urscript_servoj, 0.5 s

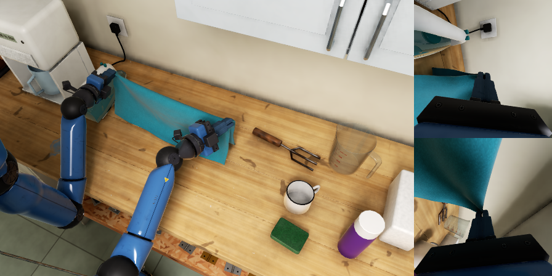R joints -51 41 64 -52 -36 108, 655 319 195, 92 38 -14, -10 54 84, 3. L joints 63 4 129 10 -57 -117, 350 677 198, 57 79 -24, 40 0 92, 3. Torso joints 642. Camera 434 -278 1001, 14 57 -81, 94 -33 -6
servoj([-0.8823, 0.7227, 1.1114, -0.9133, -0.6303, 1.8893]) # right
rq_move(248) # right
servoj([1.1051, 0.0638, 2.2448, 0.1820, -0.9960, -2.0402]) # left
rq_move(247) # left
set_torso([0.642])

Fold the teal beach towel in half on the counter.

servoj([-0.8314, 0.9349, 0.8326, -0.6096, -0.5656, 1.8228]) # right
rq_move(255) # right
servoj([1.1710, 0.3396, 1.9471, 0.5265, -1.1268, -2.1650]) # left
rq_move(255) # left
